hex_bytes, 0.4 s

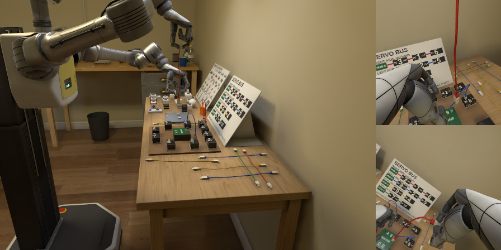R -27 80 1124, 0 100 0, 99 0 12, 1, tips 18 39 122, 19 62 123, 7 49 68, -11 46 60. L -46 293 1223, 5 91 -41, -99 0 -12, 16, tips 16 -28 122, 18 -74 123, 7 -47 80, -11 -43 71. Base. Camera 1285, 0 35 94, 100 -1 0

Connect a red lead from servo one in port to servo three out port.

800800800800800800FF08008008008008008008008008008008008008C58079037BC766772D77800800800800800800800800800800800800800800800
